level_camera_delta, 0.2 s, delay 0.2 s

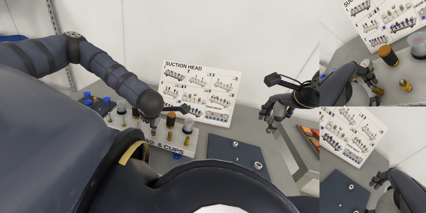R 384 282 371, 0 100 0, 33 0 95, 52, tips 15 13 124, 24 80 126, 6 80 126, -10 40 66, -21 39 60. L 7 401 438, 1 100 4, 2 4 -100, 24, tips 15 -28 124, 23 -67 125, 6 -66 125, -10 -41 62, -22 -39 57. Base. Camera 489, 5 55 83, 100 -8 0

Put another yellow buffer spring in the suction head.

R500500500t500500500i500500500m500500500l500500499 L501490499500500500499t500501500i500501500m500500500r500500502l501500502 B500500500
